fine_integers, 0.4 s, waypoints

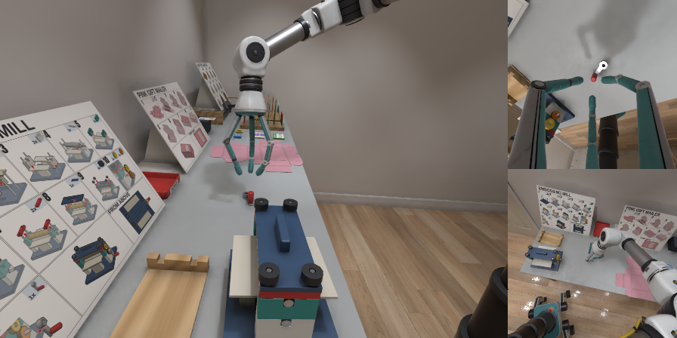R 405 -470 97, 6 24 -97, -100 -6 -8, 42, tips 0 -28 200, 24 14 199, -24 13 199. Base. Camera 633 127 364, -34 -86 -38, -93 35 5
40501,-46958,9679,-21315,19938,1774,4208,0,-2759,19956,2397,1371,19933,-2357,1343,19932,0,0,0

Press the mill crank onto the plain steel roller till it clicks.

40410,-49061,7913,-26005,16382,546,4177,0,-2682,19942,2322,1309,19917,-2278,1322,19917,5,22,3
